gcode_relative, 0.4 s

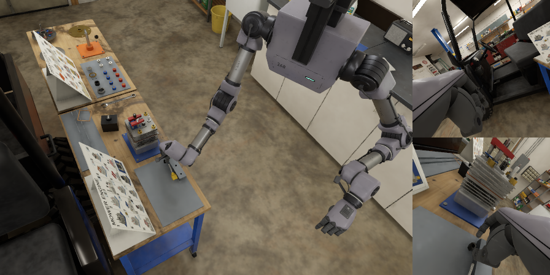R 427 -384 38, -1 0 -100, -51 -86 0, 12, tips 15 27 124, 22 66 126, 5 44 74, -11 40 66, -27 38 59. L 436 359 280, 32 -14 -94, -94 9 -34, 0, tips 21 -44 80, 20 -47 125, 5 -44 74, -11 -40 66, -27 -37 60. Base. Camera 1036 167 1256, -55 -30 -78, -57 81 9

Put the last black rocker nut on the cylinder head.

T1 G91 G1 X0.0 Y0.7 Z-4.8 A0.0 B0.0 C3.5 S9.1
T1 M100 (thumb) 0.9 -0.1 0.0
T1 M100 (index) 0.2 -1.1 0.0
T1 M100 (middle) 0.0 -1.0 -0.1
T1 M100 (ring) 0.0 0.0 0.9
T1 M100 (little) 0.2 0.1 1.2
